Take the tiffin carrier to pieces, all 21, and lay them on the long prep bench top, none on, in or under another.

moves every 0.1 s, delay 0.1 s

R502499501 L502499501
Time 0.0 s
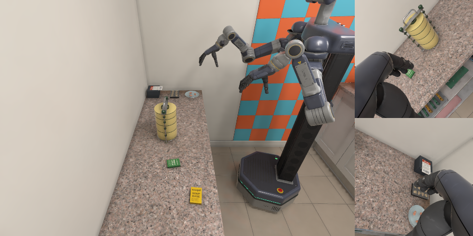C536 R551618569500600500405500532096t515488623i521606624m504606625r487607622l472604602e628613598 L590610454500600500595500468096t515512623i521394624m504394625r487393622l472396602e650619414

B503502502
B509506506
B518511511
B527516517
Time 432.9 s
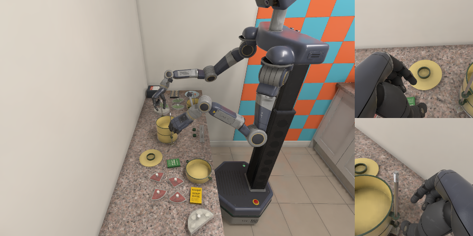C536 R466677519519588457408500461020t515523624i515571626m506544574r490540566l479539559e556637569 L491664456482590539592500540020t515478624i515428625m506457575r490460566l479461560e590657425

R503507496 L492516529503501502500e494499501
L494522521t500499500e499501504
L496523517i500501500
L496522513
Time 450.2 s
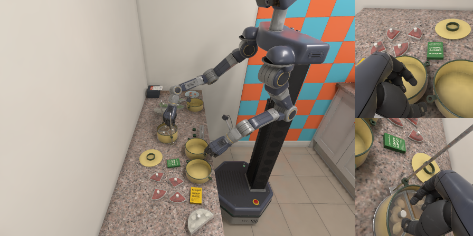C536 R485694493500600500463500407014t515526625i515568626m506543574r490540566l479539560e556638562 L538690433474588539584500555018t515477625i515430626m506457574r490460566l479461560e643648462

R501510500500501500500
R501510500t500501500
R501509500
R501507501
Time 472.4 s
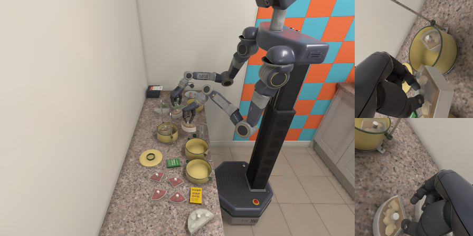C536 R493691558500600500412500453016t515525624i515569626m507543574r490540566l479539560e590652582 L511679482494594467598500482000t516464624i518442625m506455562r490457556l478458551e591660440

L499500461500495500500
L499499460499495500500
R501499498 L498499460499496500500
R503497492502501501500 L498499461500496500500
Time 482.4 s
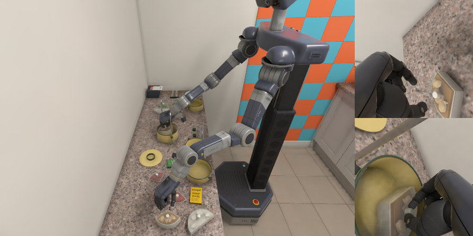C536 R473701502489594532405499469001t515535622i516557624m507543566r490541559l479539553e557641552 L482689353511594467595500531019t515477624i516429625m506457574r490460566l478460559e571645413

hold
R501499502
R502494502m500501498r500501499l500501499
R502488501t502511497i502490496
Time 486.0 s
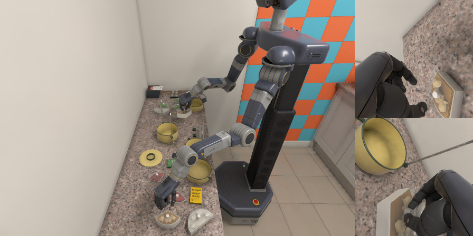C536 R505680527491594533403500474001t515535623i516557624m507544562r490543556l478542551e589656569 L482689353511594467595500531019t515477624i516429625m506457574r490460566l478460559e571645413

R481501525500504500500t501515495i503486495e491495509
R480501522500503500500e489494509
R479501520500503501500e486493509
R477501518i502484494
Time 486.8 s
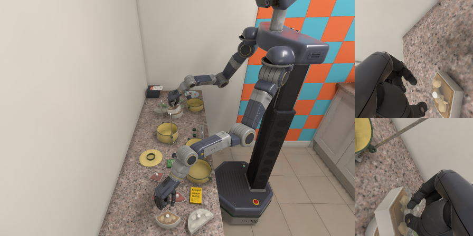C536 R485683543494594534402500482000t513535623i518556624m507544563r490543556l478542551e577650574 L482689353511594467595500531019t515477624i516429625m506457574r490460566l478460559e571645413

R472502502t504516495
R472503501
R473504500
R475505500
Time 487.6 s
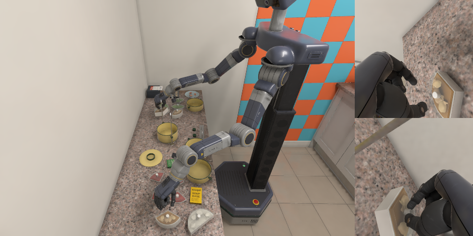C536 R461690544494594534401500483000t514535624i518556625m507544563r490543556l478542551e558639569 L482689353511594467595500531019t515477624i516429625m506457574r490460566l478460559e571645413

R499518501
R500518500
R501516500
R502513500
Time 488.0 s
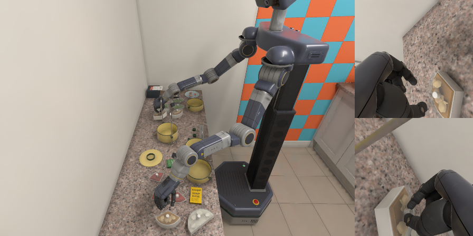C536 R460698544494594535401500483000t514535624i518556625m507544563r490543556l478542551e558639567 L482689353511594467595500531019t515477624i516429625m506457574r490460566l478460559e571645413

R502507500
Rt505516494
hold
hold
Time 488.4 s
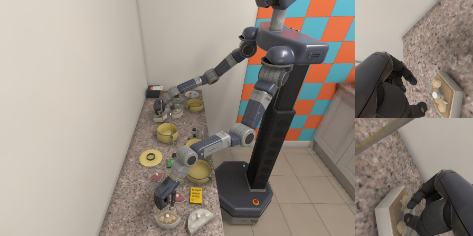C536 R460701544494594534402500483000t515535624i518556625m507544563r490543556l478542551e558639566 L482689353511594467595500531019t515477624i516429625m506457574r490460566l478460559e571645413

R501500501
R502502501
R502503501
R501503501
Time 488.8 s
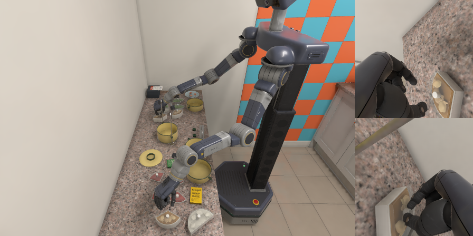C536 R460702544494594534402500483000t516535624i518557625m507544563r490543556l478542551e558640566 L482689353511594467595500531019t515477624i516429625m506457574r490460566l478460559e571645413

hold
hold
hold
hold
R501500501t502512496i500489496 L503494509
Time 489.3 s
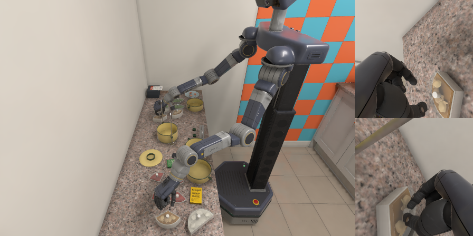C536 R460703544494594534402500483000t516535624i518557625m507544563r490543556l478542551e558640566 L482689353511594467595500531019t515477624i516429625m506457574r490460566l478460559e571645413

R502498501t501504499i500496499 L504488518
R503489501t500499500i500501500 L504482527
R502479501499500500500 L504479534501500500500e507507508
R502471500498499499500t500499500i501501500 L506479539502500501500
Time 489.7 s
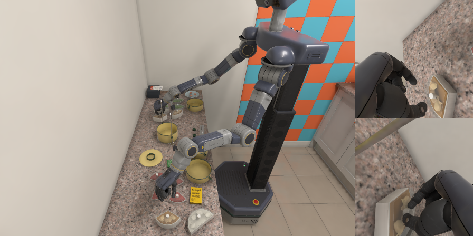C536 R460698544494594534402499483002t516534624i518558625m507544563r490543556l478542551e559640567 L484682364510594467595500531019t515477624i516429625m506457574r490460566l478460559e574649417

R503468498496499499500t500497500i500504500m500499503r500499502l500499501 L508481542503500501500
R504471495491498497500t499490500i498511500m500499506r500498506l501498505 L507484545505499501500
R504475491486496495500t499495500i498506500m499500507r500499504l500499504 L506487547507499502500
R503481489484496495500t499493500i498508500m499500506r500497504l501498504 L505491548509499503500
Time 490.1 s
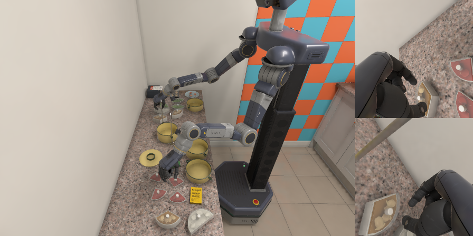C536 R461687541496597524402501480010t516528624i517565625m507543567r490541559l479540554e559639570 L486676381508596473595501532019t515477624i516429625m506457574r490460566l478460559e577652422

R503487488483496495500m500500506r500499505l500499504 L504495548511499503500t499501500
R503491489483496495500t499496500i499504500m500499503e497495504 L503498547512499504500
R503493489484495495500m500500502l500501503 L503500546513499504500
R504493488484495495500m500500501r500500502l500500502 L503501547513499504500
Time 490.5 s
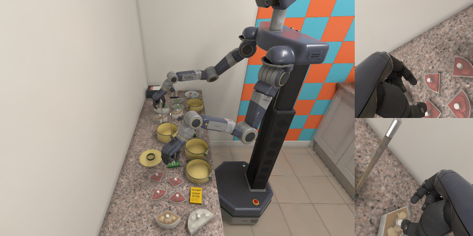C536 R462682534504600496404502472018t515523624i515570625m506543573r490540565l478539558e558637572 L487674406502600491594501534019t515477624i516429625m506457574r490460566l478460559e581656429

R504494487483496495500t500499500i500501500r500500501 L503501548513499505500
R504495486483496495500 L503501547513499505500
R505496484483496495500 L503501547513499505500
R506498481484496496500 L503502546513499505500
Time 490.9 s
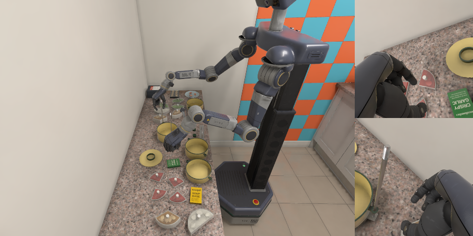C536 R464679527512595471406501465019t515523624i515571625m506543574r490540566l478539560e557637571 L488675428494599511593501535019t515477624i516429625m506457574r490460566l478460559e586658435

R508502480485496496500i500501500 L503503546513499504500t500501500i499499500
R509506481490497497500t500505500i500497500l501500499 L502503545513499504500
R507508485495499498500t500500501i499499500l501500500 L502502546513499505500
R504505491t501506499i501495499r500500499l500500499 L502502546512499505500
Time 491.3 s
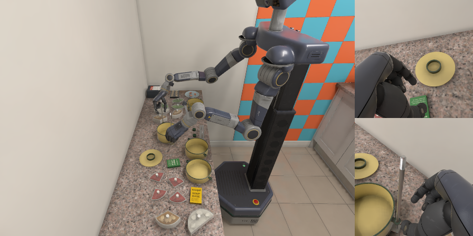C536 R467682518518588457408500461016t515525624i515570625m507543574r490540566l479539559e557638567 L489676449487595530593500537021t515478624i515428625m506457574r490460566l478460559e592660439

Rt500498500i500501500r499500500l500500501 L501503544511499505500t500499500
L498506540509499504500
Rr500500501 L497510535506499502500
L496511526503500501500t501495499i501505499r500500499
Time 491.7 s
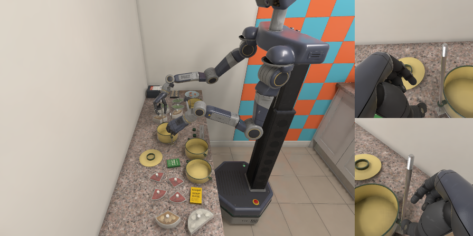C536 R467682517518588457408500461018t515524624i515570625m507543574r490540566l479539560e557638567 L488678466482589541592500539020t515477624i515428625m506457574r490460566l478460559e594660441

L496510516502500501500t501500500i500501500r500499500
L498505507t501495499i501505499m500500499r500500499
L501501502t500502501i500498501m499500500r500500501
hold
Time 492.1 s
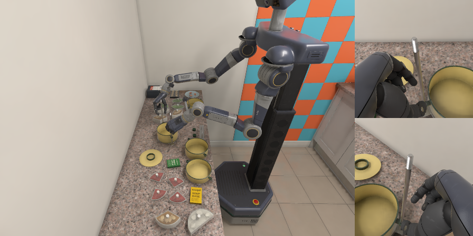C536 R467682517518588457408500461019t515523624i515571625m507543574r490540566l479539560e557638567 L486682472482588544592500539015t516474624i516432624m506457574r490460565l478460559e594660441

Lm500500501
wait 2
L500500499
R501499499 L500500498
hold
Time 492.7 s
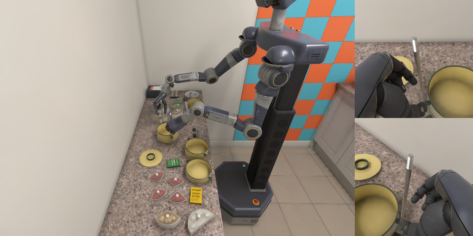C536 R467682517518588457408500461019t515523624i515571625m507543574r490540566l479539560e557638567 L486682472482588544592500539019t515477625i516429626m506457574r490460566l478460559e594660441

hold
hold
R502501500 L501502500e498502497
R502508500e499508502 L501508500e498509497
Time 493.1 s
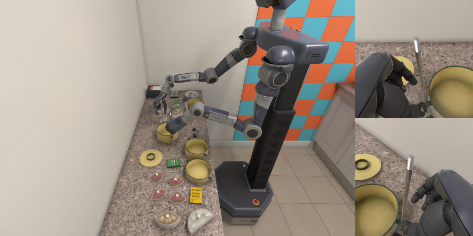C536 R467682517518588457408500461019t515523624i515571625m507543574r490540566l479539560e557638567 L486682472481588544592500539019t515477625i516429626m506457574r490460566l478460559e594660441

R501517500e498515501 L501516500e498517499
R500521500e498519499 L501521501e499521500
R501521499e499520499 L501522500e499521500
R501518500e499520500 L501519500e498520499
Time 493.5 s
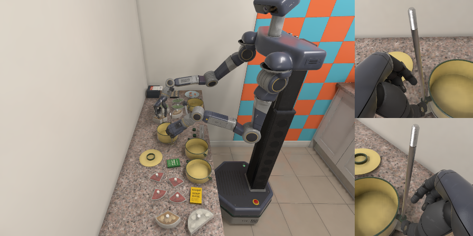C536 R467692517518588457408500461019t515523624i515571625m507543574r490540566l479539560e557647567 L486691472481588544592500539019t515477625i516429626m506457574r490460566l478460559e594669441

R502511500e499514500 L502512500e497515499
hold
hold
hold
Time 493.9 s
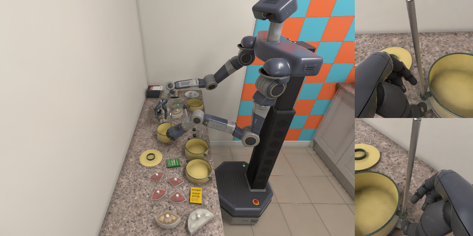C536 R467694517518588457408500461019t515523624i515571625m507543574r490540566l479539560e557651568 L486694472481588544592500539019t515477625i516429626m506457574r490460566l478460559e594673440

hold
R502505497t500501500i499499500 L499504502t500499500i500502500
R503509495t501504500i500498500r500500499l500500499 L498508505t500498500i500501500
R504510494t501510498i501492499m500500498r500501498l500500498 L498509506t500492499i500506499m500500499r500500499
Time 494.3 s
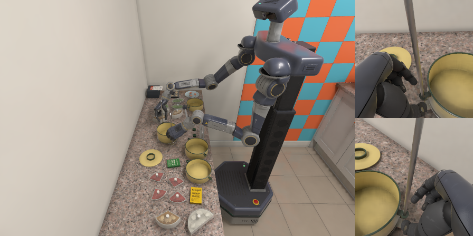C536 R468697516518588457408500461017t515524624i515570625m507543574r490540566l479539560e557651567 L485696473482588544592500539018t515476625i516430626m506457574r490460566l478460559e593673440

R504510495t500501500i500500501m500500501r500501500l500500499 L499509506499500500500t500498500i500503500m500499500
R504509495t500504499i500496499m500501500r500500499 L499509506t500494499i500506499m500500499
R504508495t499497501i499501501m500501501r500500501l500500501 L499508506t500502500i499500500m500500501
R503505496t500504500i500494499r500499500l500501500 L500505504r500500501
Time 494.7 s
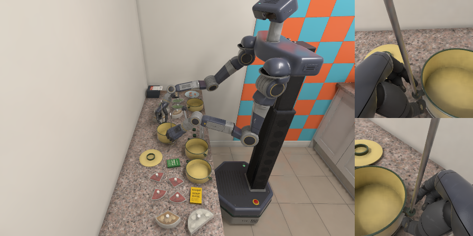C536 R469700514518588457408500461011t515529624i515567625m507543574r490540565l479539559e558652566 L485700475482588543592500539011t515471624i516434625m506457574r490460566l478460559e593673441

Rt501510497i502489497m500500497r500500498l500501498
Rt500498500i500501500m500500501r500500501l501500500
Rr500500501l500500501
Rt500496501i499504501 Lt500498500i500502500
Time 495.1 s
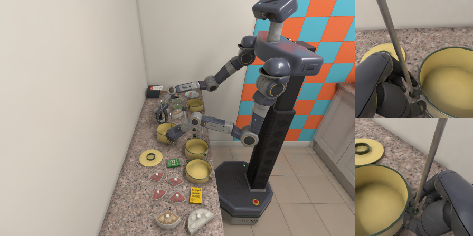C536 R469701513518588457408500461006t515532623i516563624m507544573r490540565l479539558e558653565 L484701476482588543592500539014t515474624i515433625m506457575r490460566l478460559e593673441

R502499499t501507499i501494499m500500499r500500499l500500499 L500500500t500495499i501504499m500500499r500500499
R502500497t500502501i500498501m499500500r500500501l501500500 L500500501t500497500i500502500m499500500
Rt500503501i500498501r500500501 Lt500496500i500503500
Rt499501501i499498501r500500501l500500501 L501500500i500502501
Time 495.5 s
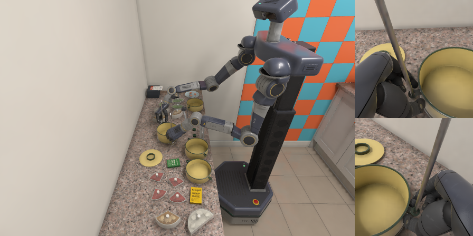C536 R469702513518588457408500461006t515532624i516563626m506544574r490540566l479539559e558653565 L484701476482588543592500539009t515470624i515435625m506457574r490460566l478460559e592672441

R502499499t500504500i500495500 Lt500497500i500504500
Rt500505500i501494500 Lt500496500i500505500m501500500
Rt500505500i501493500 Lt500496500i500505500
Rt500505500i501493500 Lt500496500i500505500
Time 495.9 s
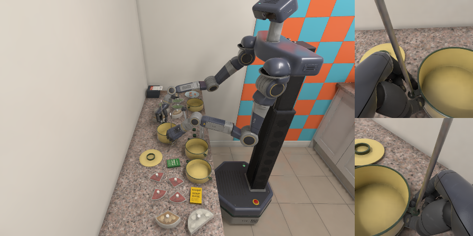C536 R469702512518588457408500461001t515535625i516559626m506544574r490540566l479539560e559653565 L484701476482588543592500539004t515467624i515439626m506457574r490460566l478460559e592672441

Rt500501500i501492499 Lt500496500i501506500
Rt501508497i502490496m501500499r500500499l500500499 Lt501500500i501507500
Rt502515494i503483493m501500497r500500497l500500497 Li501508500
Rt502521492i503480491l501500497 Lt500495499i501506498
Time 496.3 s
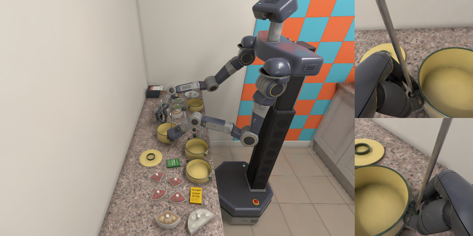C536 R469702513518588457408500461000t515536625i516556626m506544573r490540565l478539559e559653565 L484701476481588543592500539001t515466625i516443627m507457574r490460566l478460559e592672441

Rm500500497r500500497 Lt501487496i502512495m500500498r500499498l501500498
Rm500500497r500500497l501501498 Lt502479493i503516493m500500497r500500497
Ri504480492m500500497r500500497l500500498 Lt502477492i503517492m500500497r500500497l501500497
Rm500500497r500500497l500500498 Lm500500497r500500497
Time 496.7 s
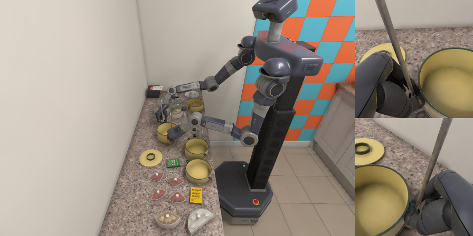C536 R469702513518588457408500461000t515537624i516556626m507544569r490540562l479540555e559653565 L484701476482588543592500539000t515466625i516447626m507457572r490460563l479460557e592673441

Rm500500497r500500497l500500498 Lt501479492m500500497r500500497l500500498
Lm500500497r500500497l500500498
Rm500500497r500501497l500501498
R501495500 L501495501m500500497r500499497l500499498
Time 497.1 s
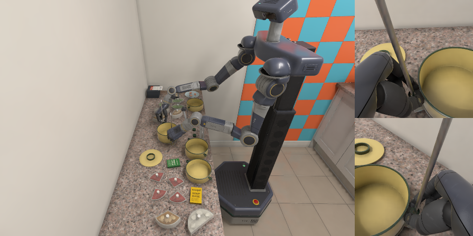C536 R469702513518588457408500461000t516537624i516556626m507544566r490540559l479540553e559653565 L484701476482589543592500539000t516464624i516444626m507457568r490460560l479460555e592673441

R501491500m500500497l500501498 L501491501
R501489499m500501498r499501499 L500489501m500500497r500499498l500499498
R501489499 L500489501
R502489499 L501490501i504519491m500499498r499499498l500499498
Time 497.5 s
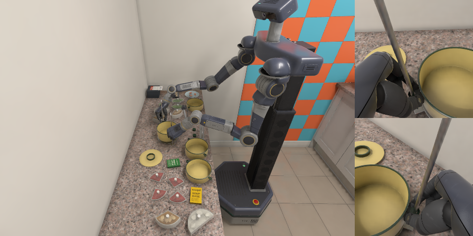C536 R469698513518588457408500461000t516537624i516556626m507545563r490541557l478541551e558653566 L484698476482589543592500539000t516463624i516444626m507457565r490459557l479459552e591672441

R502490499r500502499l500501500 L500490501
R502490498 L500489501
R502490496 L501489504t496482493m500499499r500498499
R502490496 L501489504
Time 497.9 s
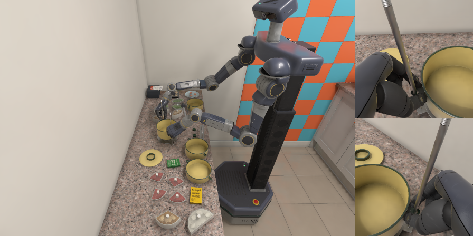C536 R469694513518589457408500462000t516537624i516556626m507545563r490543556l478542551e558652566 L484694475481589542592500540000t521464624i522444626m507456564r490458556l478458551e591672440

R502491497 L501489504
R502494497 L501493504
hold
hold
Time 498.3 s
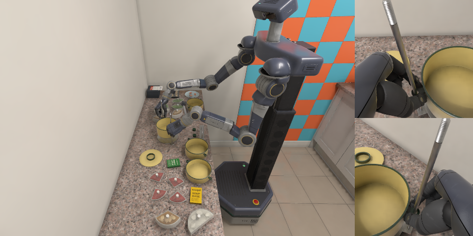C536 R469692513518589457408500462000t516537624i516556626m507545563r490543556l478542551e558652567 L484691475481589542591500540000t521464624i522444626m507455563r490457555l478458551e590672440

R502492497 L501492504
R502486497 L501487504
R502484497 L501484504
R502484498 L501483503
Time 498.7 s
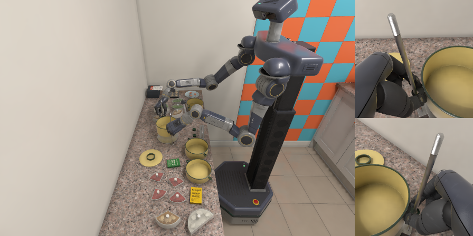C536 R469687513518589457408500462000t516537624i516556626m507545563r490543556l478542551e558651568 L484687475481589542591500540000t521464624i522444626m507455563r490457555l478458551e588672440

R503484498 L501483503
R503484498 L501484503
R502484498 L501484503
R502484497t500519493 L500483503
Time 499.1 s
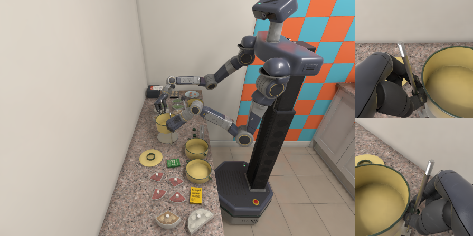C536 R469681513518589457408500462000t516537624i516556626m507545563r490543556l478542551e557650569 L484681475481589542591500540000t521464624i522444626m507455563r490457555l478458551e585671440

R502484497e495493504 L500483503
R502484497 L501483504
R502484497 L501483504
R502484497 L501484504
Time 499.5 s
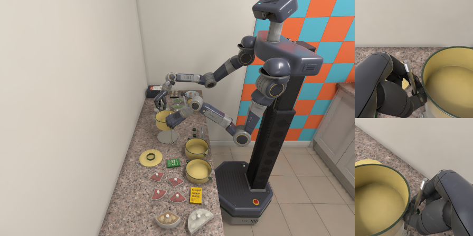C536 R469674513518589457408500462000t516537624i516556626m507545563r490543556l478542551e555648570 L484674475481589542591500540000t521464624i522444626m507455563r490457555l478458551e581670440

R502484497 L501484504
R502484497 L501483504
R502484497 L501483504
R502484497 L502484504
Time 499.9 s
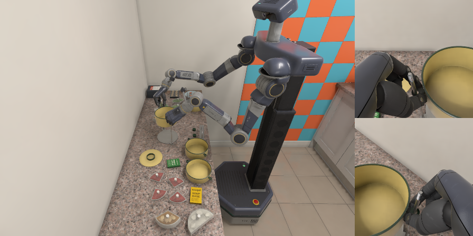C536 R469668513518589457408500462000t516537624i516556626m507545563r490543556l478542551e554646571 L484667475481589542591500540000t521464624i522444626m507455563r490457555l478458551e578668440

R502484497 L502484504
R502484496 L501484504
R502484497 L501484503
R503485497 L501484503
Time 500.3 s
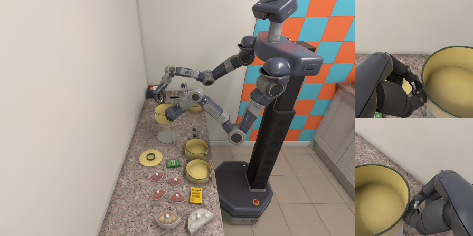C536 R469661513518589457408500462000t516537624i516555626m507545563r490543556l478542551e552644571 L484661475481589542591500540000t521464624i522444626m507455563r490457555l478458551e574667440

R503484496 L501484503
R502483496 L501484503
R502483497 L501483504
R503484497 L502483504
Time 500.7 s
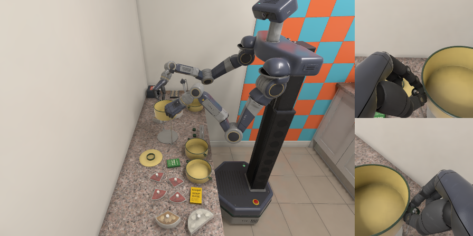C536 R469656513518589457408500462000t516537624i516555626m507545563r490543556l478542551e551642572 L484656475481589542591500540000t521464624i522444626m507455563r490457555l478458551e570665440

R503484496 L502483503
R503484496 L501483503
R503485496 L501485503
R503488496t499519493 L502488503
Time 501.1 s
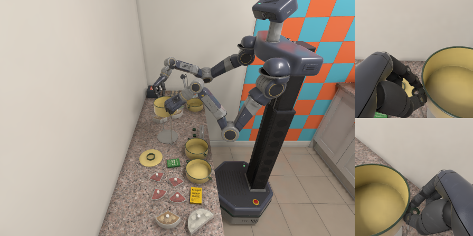C536 R469649514518589457408500462000t516537624i516555626m507545563r490543556l478542551e549639572 L484649475481589542591500540000t521464624i522444626m507455563r490457555l478458551e565662440

R503493496 L502492503
hold
hold
hold
R509498499 L508499506e502501497
